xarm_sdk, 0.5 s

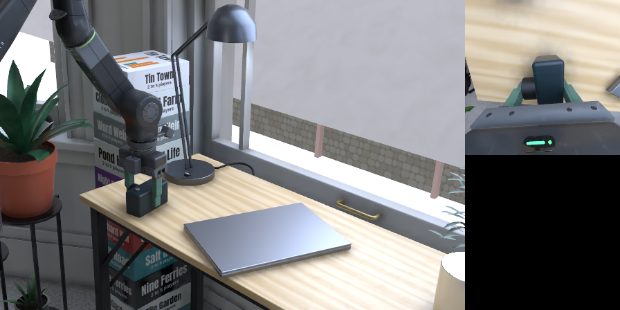R 342 -408 767, 0 0 -100, -56 -83 0, 69. Camera -1026 -560 1439, 93 -4 -38, -3 -100 3
arm.set_servo_cartesian([341.6, -408.1, 767.1, -179.8, 0.0, -34.1])
arm.set_gripper_position(536)

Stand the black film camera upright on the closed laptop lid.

arm.set_servo_cartesian([342.3, -407.9, 807.7, -179.8, 0.1, -34.1])
arm.set_gripper_position(459)
